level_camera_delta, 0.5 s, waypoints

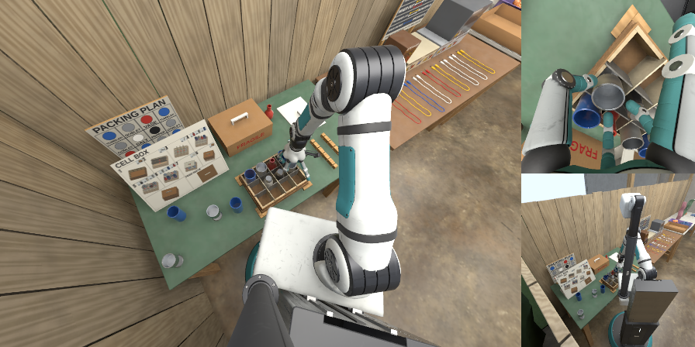R 152 858 462, 0 100 0, -94 0 -35, 62, tips 0 -39 146, 111 -36 131, 23 32 147, -23 32 147, -113 -37 129. Base. Camera 965, 0 90 43, 100 0 0

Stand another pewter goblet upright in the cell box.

R465460482500519500508t500496500i501500499m503503500r497503500l501500501
